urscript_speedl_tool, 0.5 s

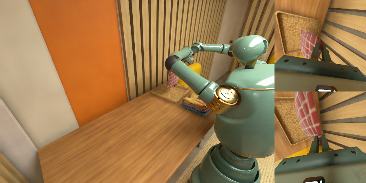R 382 408 1185, -49 80 35, -59 -60 54, 11. L 273 409 1070, -39 80 46, -59 -60 54, 11. Base. Camera 1477, -3 50 87, 100 6 0

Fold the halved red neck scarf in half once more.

speedl(in_tool([0.004, 0.012, -0.012, -0.02, 0.00, -0.01]), a=5) # right
rq_move(241) # right
speedl(in_tool([0.002, 0.011, -0.014, -0.01, 0.00, 0.00]), a=5) # left
rq_move(239) # left
set_base([0.000, 0.000, 0.000])
